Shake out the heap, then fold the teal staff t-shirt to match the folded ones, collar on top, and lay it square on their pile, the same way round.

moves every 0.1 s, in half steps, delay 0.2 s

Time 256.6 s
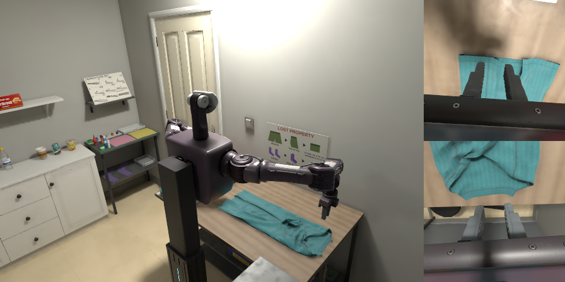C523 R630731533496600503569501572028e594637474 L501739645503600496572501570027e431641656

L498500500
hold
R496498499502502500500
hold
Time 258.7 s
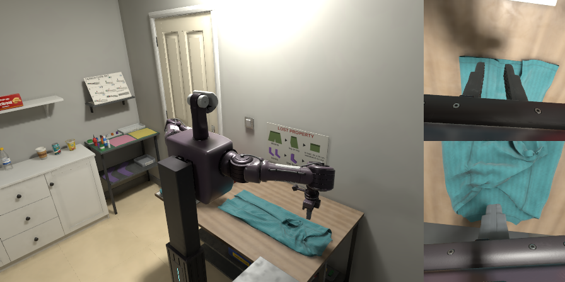C523 R609740544498600502554500584000e596639478 L500739646503600496572501570027e430641655

R464534522500486498500
R466534522500486498500
R470534521500486498500e509508541
R472538520500488498500 Le504498501
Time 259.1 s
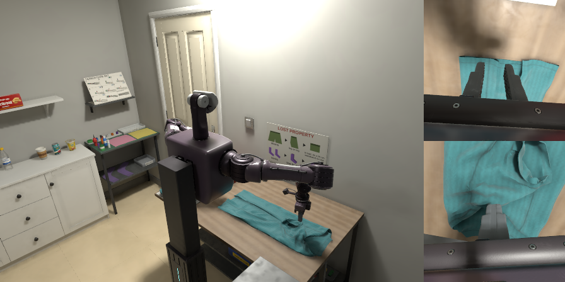C523 R601748549499600501545500589000e598642485 L500739646503600496572501570027e430641655

R476540521500490498500
R478544521500492498500
R482550520
R486552519500498500500
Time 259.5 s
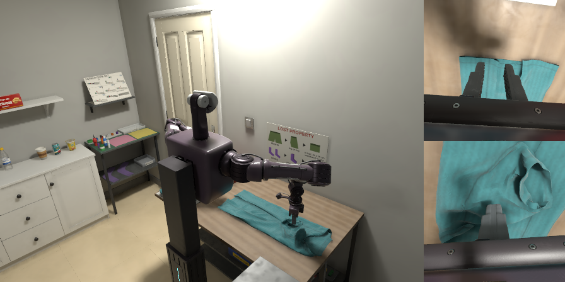C523 R595757554500600500537500593000e599645495 L500739646503600496572501570027e430641656

R493536524
R501516533
R513506544
R524502554
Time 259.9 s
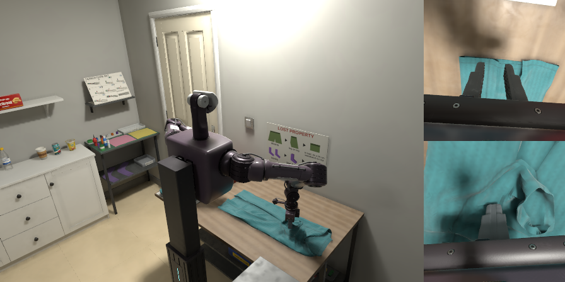C523 R593767560500600500535500594000e598650503 L500739646503600496572501570027e430641655

R527500560
R526500556
R520498547502498500500
R512492538503494497500
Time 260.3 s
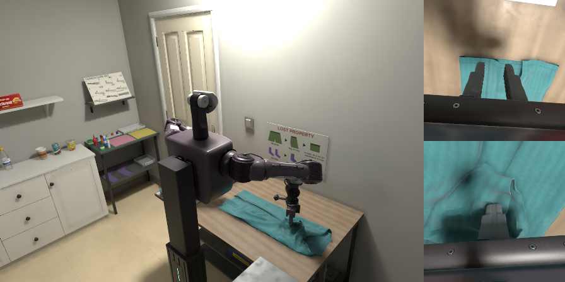C523 R599768572500600500535500594000e597653515 L500739646503600496572501570027e430641655

R504478530503488495500
R501460524503484495500
R500450518503482497500
R497448513503484497500 L500498498
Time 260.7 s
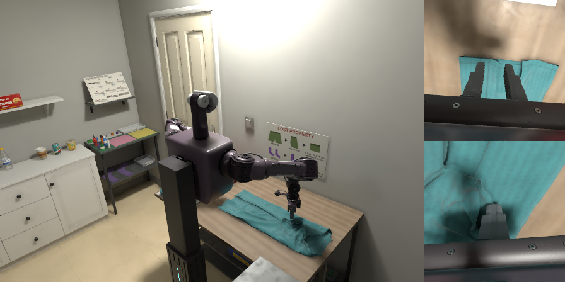C523 R601764581502600501529498596000e596651519 L500739646503600496572501570027e430641655

R496458509502490498500
R498472502502494498500
R498486498
Re499494506
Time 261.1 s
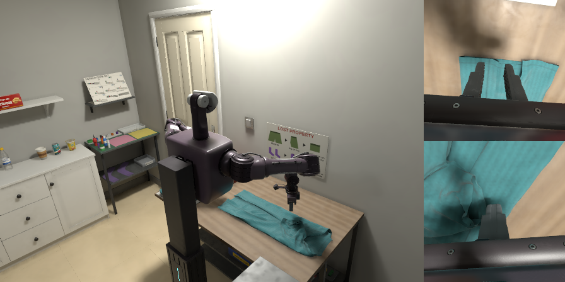C523 R601755584504600503519496598000e597646518 L500739646503600496572501570027e430641655

hold
hold
hold
hold
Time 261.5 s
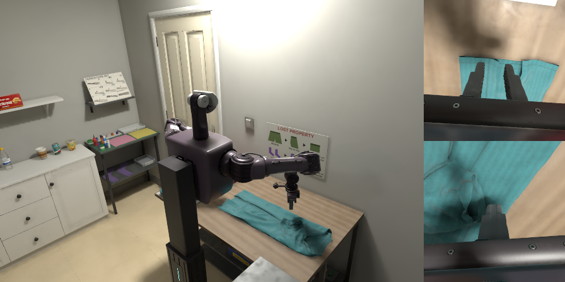C523 R601754584504600504518495598000e597645518 L500739646503600496572501570027e430641655

R502500498
hold
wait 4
Re499506504 Le500506502
Re500510502 L500496498e500512500
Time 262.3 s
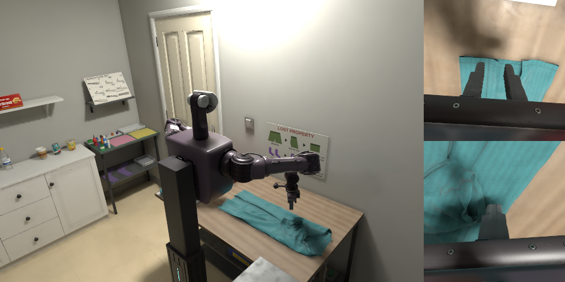C523 R601754584504600504518495598000e597645518 L500739646503600496572501570027e430641655

R500496498e502512500 Le498514500
Re502514500 Le498516500
Re502518498 Le498522500
Re502518498 Le498522500
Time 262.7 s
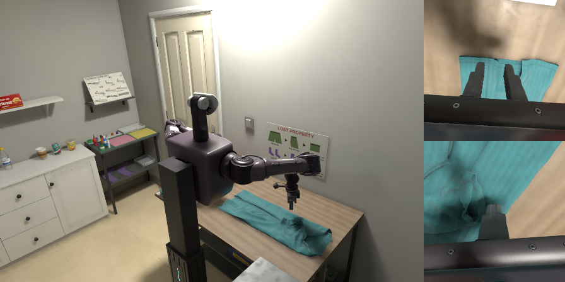C523 R601754584504600504518495598000e598647517 L500739646503600496571501570027e429644655

Re502520498 Le498526500
Re502522498 Le498528500
Re500524498 Le500526498
Re500524498 Le498528500
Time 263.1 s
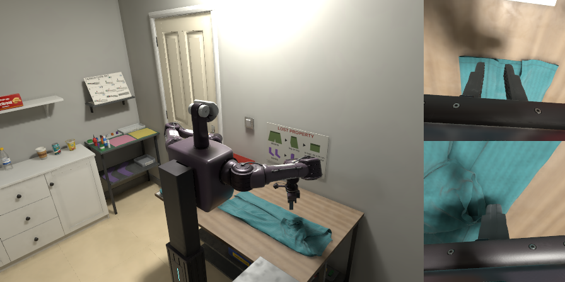C523 R601754584504600504518495598000e598651515 L500739646503600496572501570027e428649655

Re500524498 Le500530498
Re500524498 Le500528500
Re500524500 Le500526500
Re500522500 Le502526500
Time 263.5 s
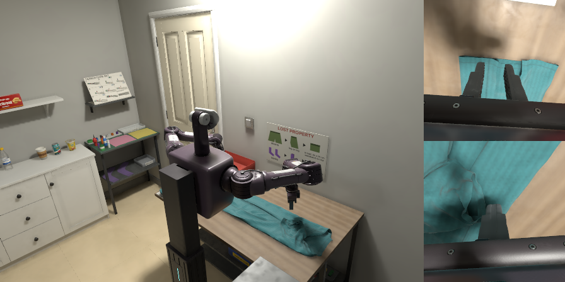C523 R601754584504600504518495598000e599656513 L500738646503600496572501570027e426656654

Re498520502 Le502520500
Re498520502 L498500498e502512500
R500500498e498518502 Le504506499
Re499514504 L500500498
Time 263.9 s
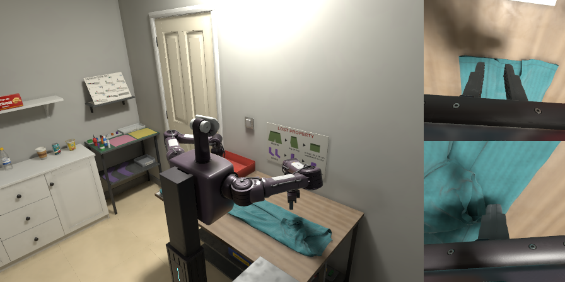C523 R601754584504600504518495598000e599661511 L500738646503600496572501570027e426660654

Re499512504 Le504502499
R498500498 L500500498
hold
R500498498
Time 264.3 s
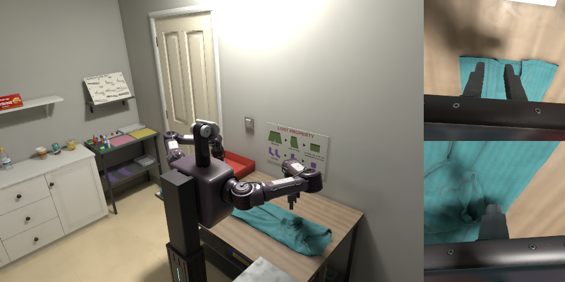C523 R601754584504600504518495598000e598663511 L500739646503600496571501570027e426661654

hold
hold
B500501500
B501509500
B503522500
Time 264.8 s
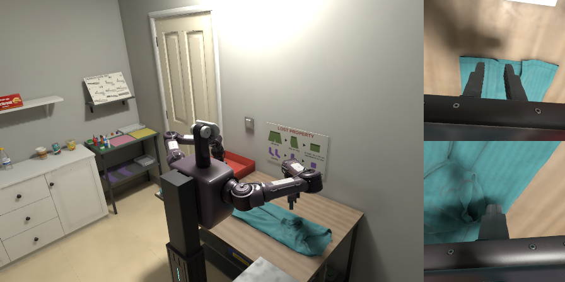C523 R601754584504600504518495598000e598663511 L500739646503600496572501570027e426661654

B506536500
B507544500
B506544500
B505537500
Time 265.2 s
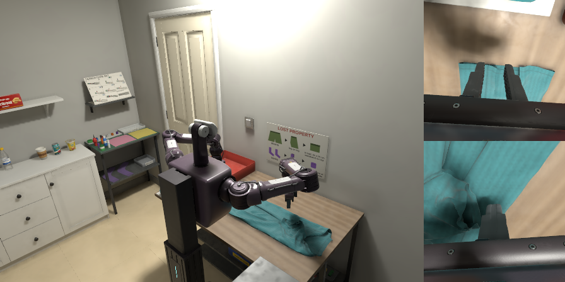C523 R595754593504600504518495598000e590663523 L494738654503600496572501570027e417661665

B504524500
hold
hold
hold
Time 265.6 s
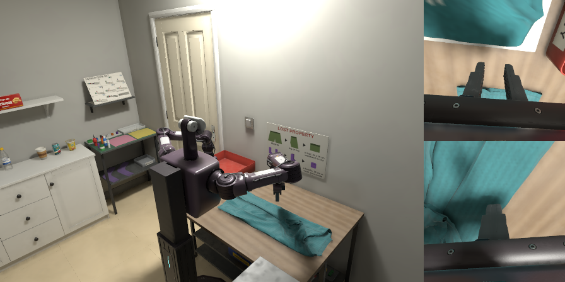C523 R585753606505600503518496598000e583663531 L484739668503600495571501570027e411660675

hold
hold
hold
hold
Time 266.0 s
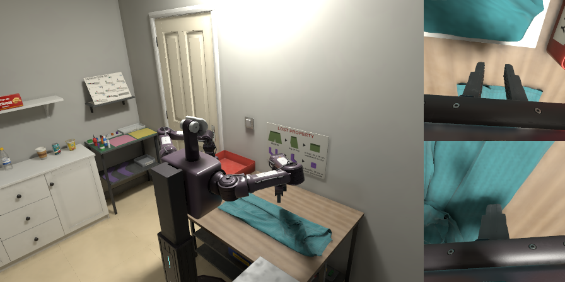C523 R587754604504600504518495598000e584663531 L486738665503600496572501570027e411661674

hold
hold
hold
R495500503500498500540 L499500494500504500521
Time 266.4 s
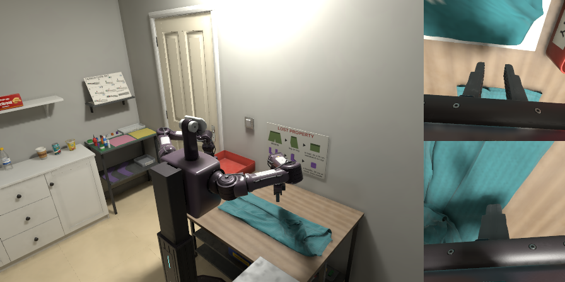C523 R586754605504600504518495598000e584663531 L485739666503600496571501570027e411661674

R488500511500494500540e496490519 L499502488502508500500e506490501
R481502518500490498540e492482530 L501506477504516499500e513484501
R475504526499486496540e491488537 L503510467504522499500e516478501
R468504533502484498540 L504512460506528499500e523480501
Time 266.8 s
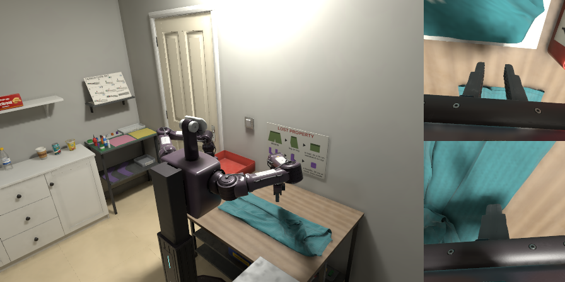C523 R585754606504600504515496599000e583661534 L485739665503600497575500566027e412659674

R465506538502482498535 L505514458506532499500e527476500
R464506542501480496500 L507516456506534499500e531476502
R462506541499478496500 L507514458506534499500e531488504
R462506541499480496500 L508514460506532499500e535490503
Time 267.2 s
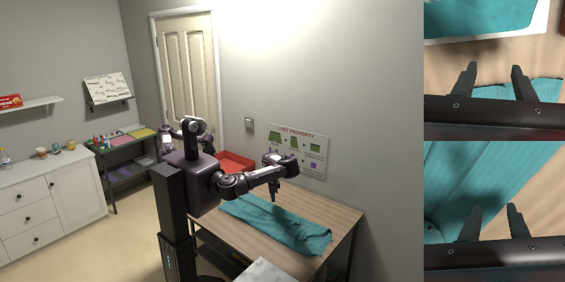C523 R578756614506600505502495600048e581660544 L487743656503600500588497548048e417654674

R464508540501480496500 L506516460506532499500
R464506540502480498500 L508516461506534499500
R464506540500480498500 L511516463506534499500
R464506540499480496500 L511516467506532499500
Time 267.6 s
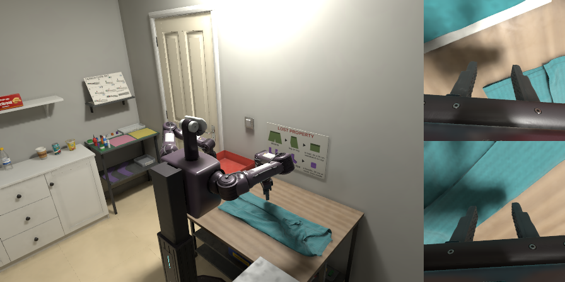C523 R570757624508600506486496599049e577661554 L488746647504600504597495524048e424652675

R464506540501480496500 L512516469506532499500
R464506540502480498500 L510518469506534499500
R464506540502480498500 L509518467504534501500
R463506538501480496500 L510518469504532501500
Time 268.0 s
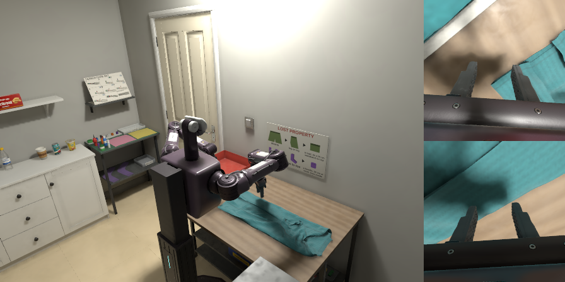C523 R562759634510599507470497595049e571662564 L491750641507600507600494497048e433653675

R463506538501480496500 L512518471506532501500
R464506540501480496500 L510518471506534501500
R464506540500480498500 L510518471506534499500
R464504540500480498500e459502539 L511518473504534499500
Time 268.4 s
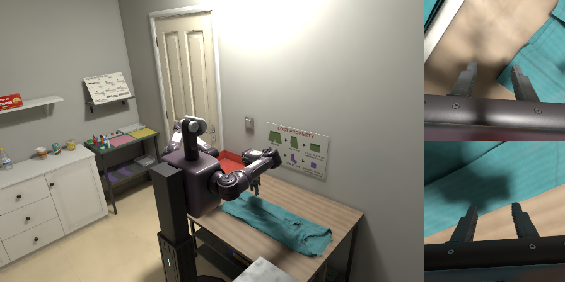C523 R553761644511599508456497590049e564663573 L494755634508599509596495472048e443654674

R464504540501480496500e455502540 L513518475504534501500
R464506540501480496500e458514535 L513520477506532501500
R463506538502480498500e458518533 L513520477506532501500
R469504535502482498500e461516529 L512518479504530501500
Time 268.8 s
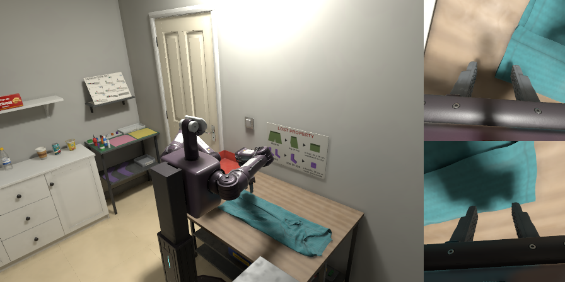C523 R545762653512599510442499581049e555665582 L496759629510599511585497447048e452656672

R474502530502484498500e461514527 L508514482504524501500
R480502521502488498500 L506510489504518499500
R488502509 L504506491502510500500
R494500501500498500500 L503500495500504500500
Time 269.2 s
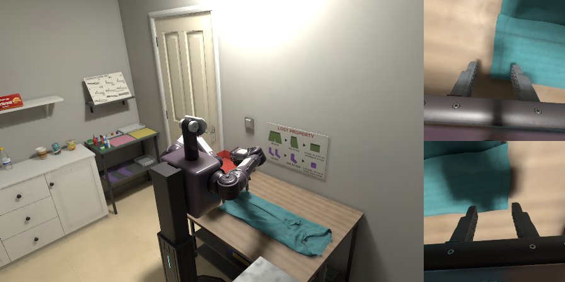C523 R539764661512599512432500573049e547667587 L499763625512599512572500431048e458657671

hold
hold
R500498498
L499500496
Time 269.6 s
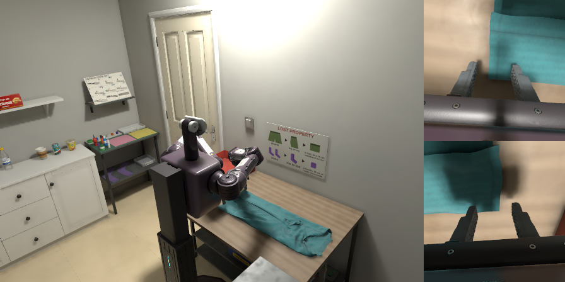C523 R538764662512599512430500572049e547667587 L499764625512599512570500428048e459657671

hold
R501502496 L499502496
R501506494 L501506496
R503514493 L501514494
R502520491 L499520494
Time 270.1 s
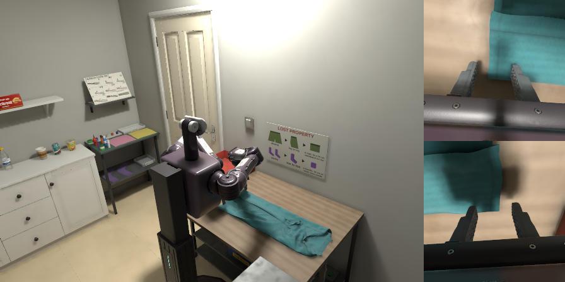C523 R538765662512599512430500572049e547668587 L499765625512599512570500428048e459658670

R502522491 L498524492
R502520491 L498522492
R503514493 L499516494
R501508496 L501508496
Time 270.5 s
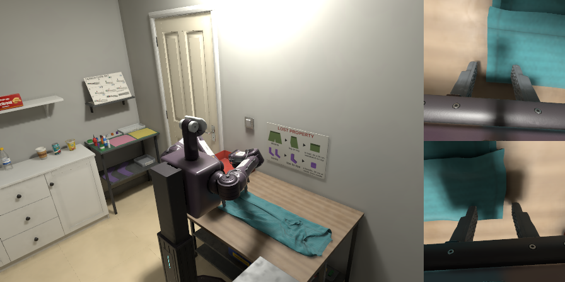C523 R538770661512599512430500572049e547670587 L499770624512599512570500428048e462662670

R501502496 L501504496
hold
hold
hold
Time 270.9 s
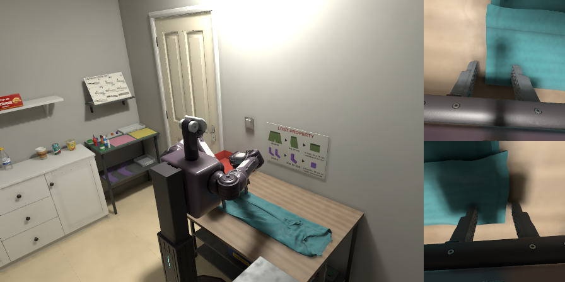C523 R539771661512599512430500572049e547671587 L499771623512599512570500428048e462663670

hold
hold
L501498496
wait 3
R500500498
R500502498 L500502498
L502504498
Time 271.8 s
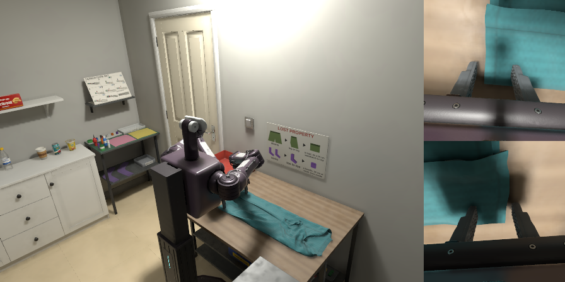C523 R539771661512599512430500572049e547671587 L499771623512599512570500428048e462663670

R501502496 L502504500502500500500
R501504496 L500504500
L500504498
R500500498502500500493 L502504498500500500493
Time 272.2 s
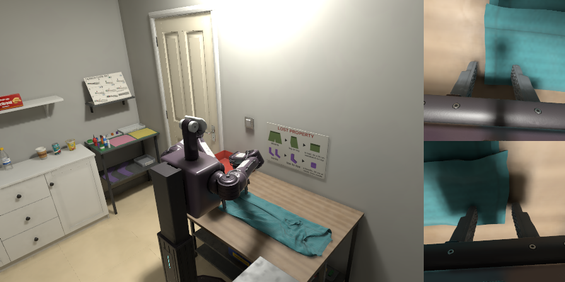C523 R539772661512599512430500572049e547672587 L499772623513598512570500428048e463664670

hold
hold
hold
hold
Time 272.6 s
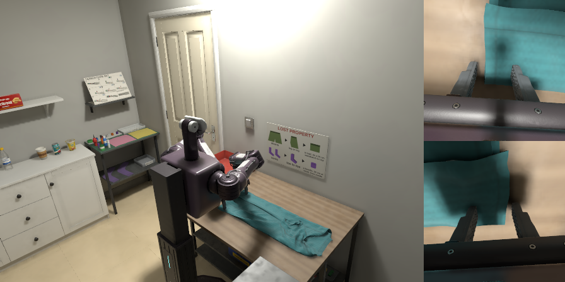C523 R539772661513598513430500572049e547672587 L499773623513598512570500428048e463664670

L498504500
hold
hold
R500500498500500500490 L498504500502500502493
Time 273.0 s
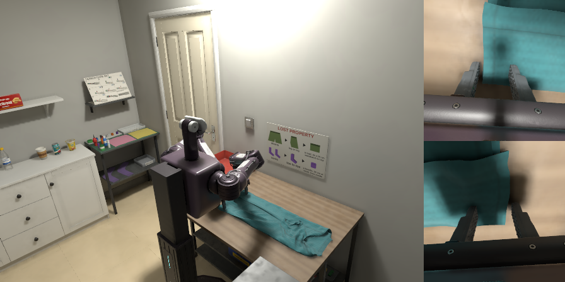C523 R539772661513598513430500572042e547672587 L500773623513598512570499428042e463664670

R500502498500500500490
R500502498500500500503
R500502498
hold
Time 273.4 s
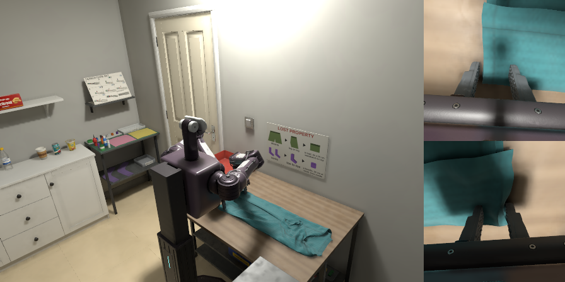C523 R539772661513598512431500572032e547672587 L500773623513598512570500428042e463664670

R500504498
R500504498500500500490 L498504500500500502490
R500502498500500500490 L498504500500500502490
R502504498500500500490
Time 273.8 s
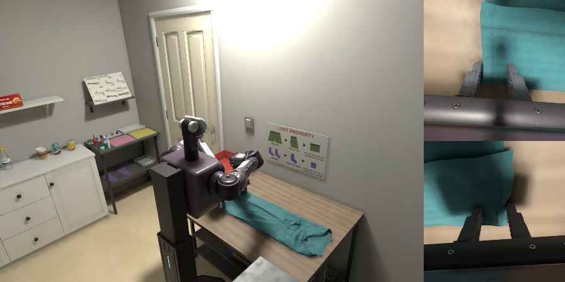C523 R539772661513598512430500572035e547672587 L500773623513598512570499428028e463664670

R500504498 L498506502
R498504498500500502494 L498506502502500502493
hold
L498504500
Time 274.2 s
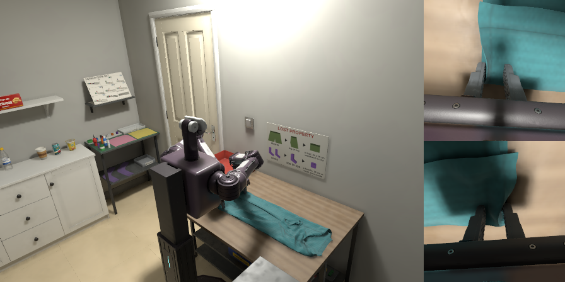C523 R539772661513598512430501572025e547672588 L500773623513599511570499428026e463664670

L497504503502500500504
hold
hold
R500506500502500500490 L498506500502500502492
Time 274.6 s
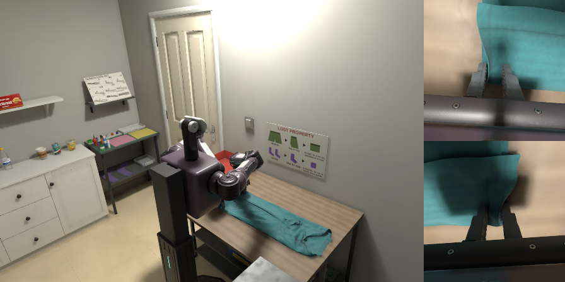C523 R539772661513599512430500572020e547672588 L500773623513598512570499428019e462664670

R500504498502500500490
R498504498500498502503 L498504500500500502490
hold
R498506498500500500500 L498506500
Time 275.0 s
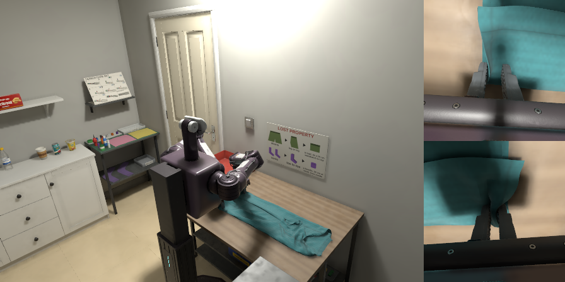C523 R539772661513598512430500572010e547672587 L500773623513598512570500428020e462664670

hold
R500506498500500500493 L498506500502500502497
R500506498500500500493
R500506498502500500493
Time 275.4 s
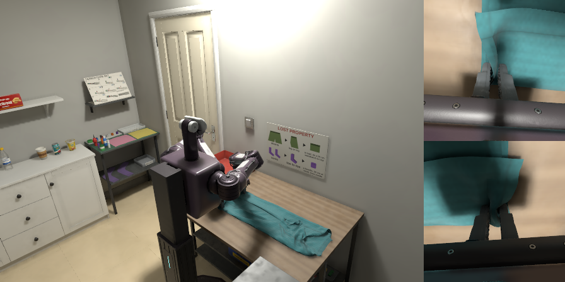C523 R539773661513598512430501571014e546672588 L500773623513598512570499429007e463664670

hold
R500506498500500502500 L498504500
hold
L498506500
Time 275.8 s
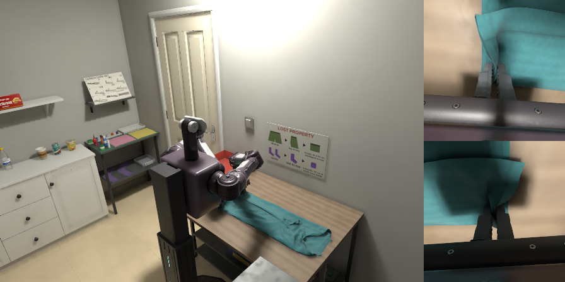C523 R539773661513598512430500571006e547672587 L500773623513598512570500429007e463664670

hold
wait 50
R499502496 L498500500500502500500
R501498496500500498500 L500494498
R503486495498502498490 L502484498498500498500
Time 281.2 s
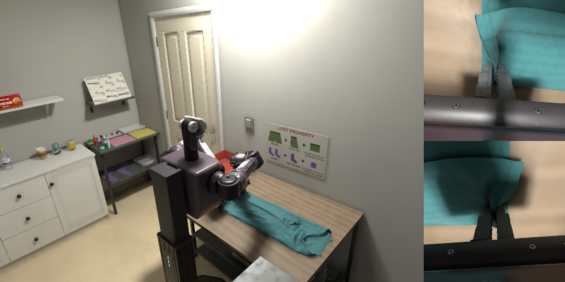C523 R539772661513598512430500571006e547672587 L500772623513598512570500428006e462664670

R503474495497502497500 L503474495497500497495
R503468495497500497500 L503470493497500497500
R503470493497500497500 L503470493497500497500
R503478495498500498500 L505478495498500498500
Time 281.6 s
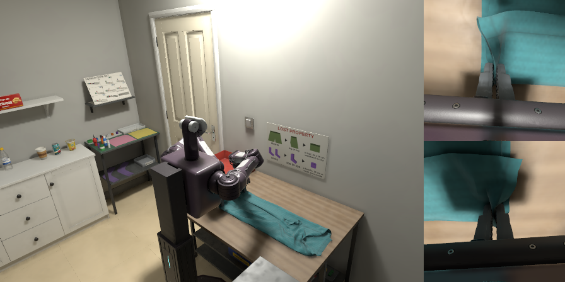C523 R540768661515598510430503572006e546669588 L500768623515598510569497428003e459661671

R501486496498500498500 L503488495
L502494498
L499498496500500498500
L499498496
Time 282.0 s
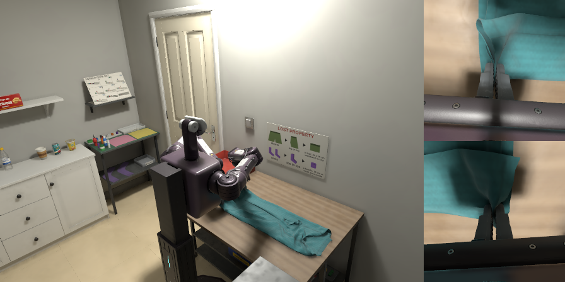C523 R540765660516598508430505572005e546668588 L501765623515598509569496428003e458660671

L500500498500500500500
R502498498
hold
hold
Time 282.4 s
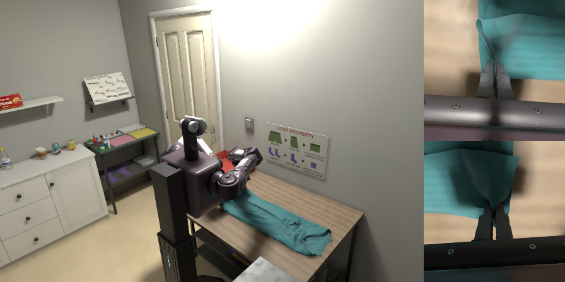C523 R540765660516598508431505572005e546668588 L501765623516598508569495428003e457660671

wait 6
R501490494 L503490495
R504480491500500498500 L504480491498500498500
R509466486497500497500 L509466486497500497500
R513452483495500497500 L515452483497500497500
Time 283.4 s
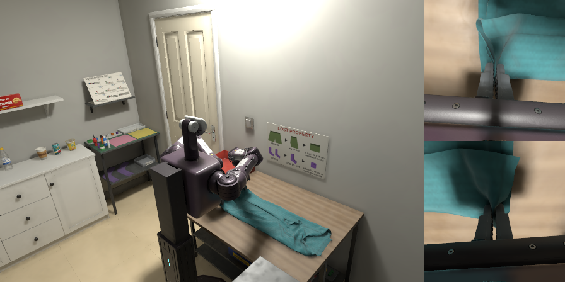C523 R541763660516598508431505572005e546666587 L501763622516598508569494428003e457659671

R520440477495500497500 L520442477495500497500e496466493
R525434472495500495500 L523436473493500495500e492462491
R526434470495500495500e507456486 L524434470495500495500
R526436470495500495500e501444484 L526436470495500495500
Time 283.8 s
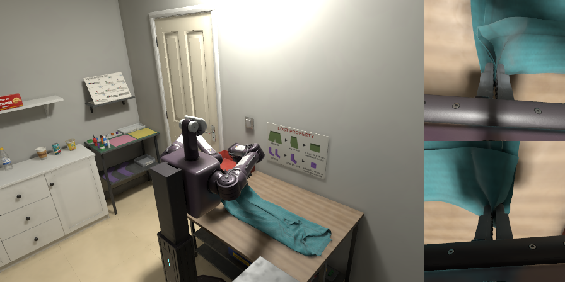C523 R544752656519598505431510571004e549658585 L505752618519598505569490429003e456651670

R526438470e499434478 L528440468
R530440467e510442469 L532442467
R533442462 L535442464
R534444460e516456462 L535444462
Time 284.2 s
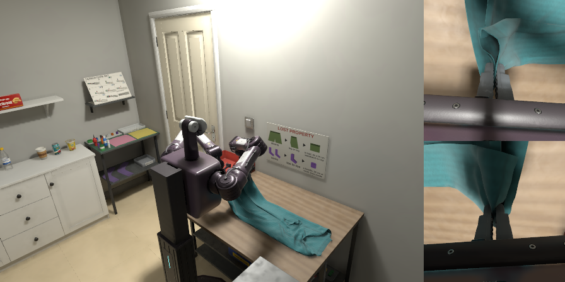C523 R550738650522598503431514571004e551644578 L511738612522598502569486429003e458643666

R533450462e509454465 L531452465
R528458469e510468469 L526460470
R518472478e508484480 L520472477
R509484486 L511484485
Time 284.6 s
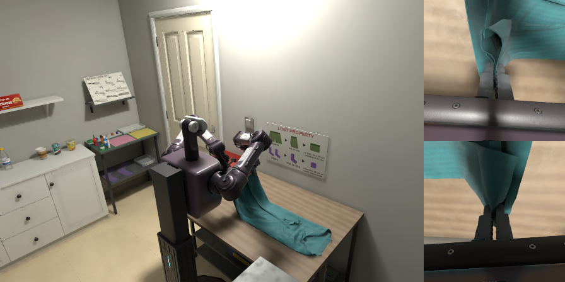C523 R558727642522598503431513571004e555635570 L518727605522598502569486429003e464637660

R505490493 L505492493
hold
hold
hold
